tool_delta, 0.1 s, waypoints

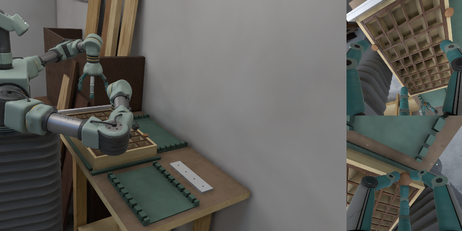R -168 592 1101, 1 100 0, -88 1 -47, 22, tips 0 -18 147, 18 10 146, -17 10 146. L -357 482 1452, 0 100 0, 77 -1 64, 140, tips 0 78 147, 68 -39 147, -67 -38 146. Base. Camera 715, 4 37 93, 99 -11 0

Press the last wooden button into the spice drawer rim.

R482542500499499497486t501512495i488491494m512493494 L500500500500500500499t500499500i500500500m500500500 B500500500
